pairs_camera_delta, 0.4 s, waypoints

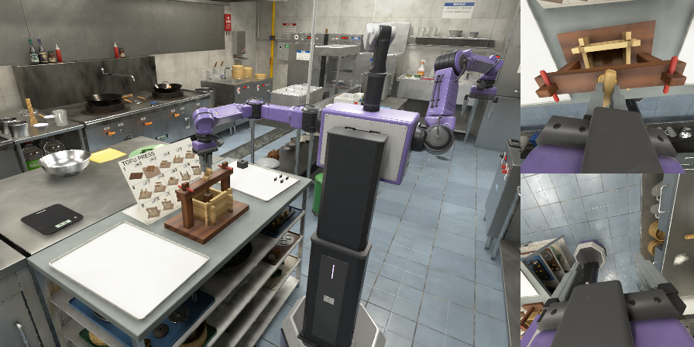R 983 -269 1472, -2 91 42, 85 23 -46, 94. L -229 -24 1368, -2 91 41, 75 -26 61, 17. Base. Camera 805, 2 -91 -42

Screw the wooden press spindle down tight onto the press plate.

R: position x=+0 y=+0 z=+0 | L: position x=+0 y=+1 z=+0 rotation rx=-1.2 ry=+43.0 rz=+19.4 grip=-3 | base forward=+0 left=+0 turn_left=+0.0
